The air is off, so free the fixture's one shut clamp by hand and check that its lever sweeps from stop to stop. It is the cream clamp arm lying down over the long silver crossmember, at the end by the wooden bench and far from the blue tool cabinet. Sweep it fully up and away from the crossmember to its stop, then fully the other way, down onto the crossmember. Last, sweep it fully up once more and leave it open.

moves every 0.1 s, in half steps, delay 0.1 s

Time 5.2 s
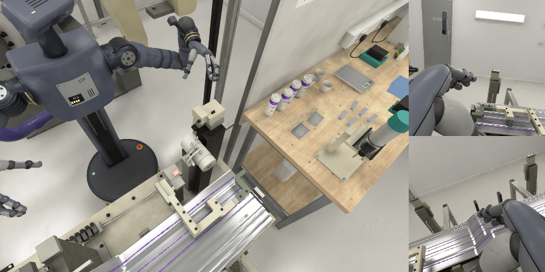C558 R402640300579561504509495401096t515488623i521606624m504606625r487607622l472604602e308670306 L505644407488558420419541542096t515512623i521394624m504394625r487393622l472396602e487699493

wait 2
Li501500500r500511501l500502501
Li502500500m501500500r500542494l502524507
Li502500500m502500500r502563467l506554496
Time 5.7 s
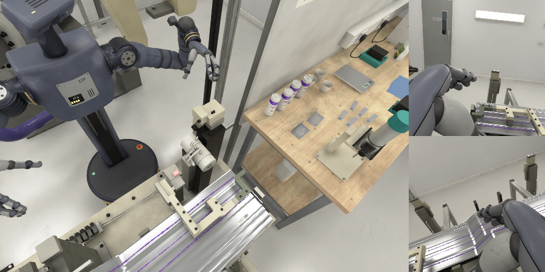C558 R402640300579561504509495401096t515488623i521606624m504606625r487607622l472604602e308670306 L505644407488558420419541542096t515512623i521394624m504394625r487396622l472396603e487699493

Lr503549448l507560468
R500500500 Ll505537455
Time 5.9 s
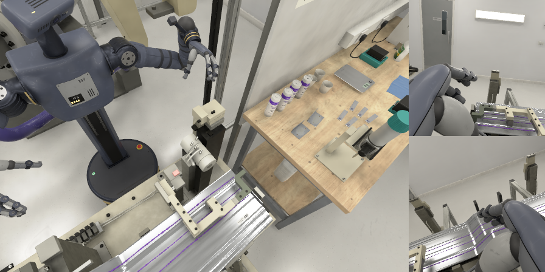C558 R402640300579561504509495401096t515488623i521606624m504606625r487607622l472604602e308670306 L505644407488558420419541542096t515512623i523395624m505394625r488439612l474425609e487699493

Ll501510466
hold
